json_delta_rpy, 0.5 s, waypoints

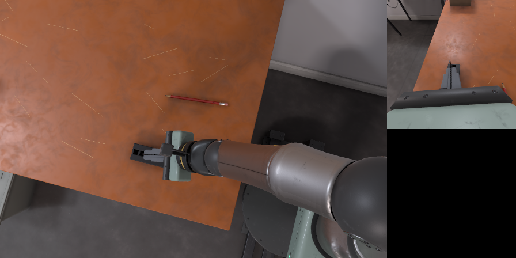R 545 -51 96, 74 15 -65, 20 -98 0, 2. Camera 428 -53 957, 4 -10 -99, -97 -26 -1

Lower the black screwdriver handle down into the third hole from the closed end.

{"arm": {"position": {"x": 0.0, "y": -0.5, "z": -6.6}, "grip": 0.00}}
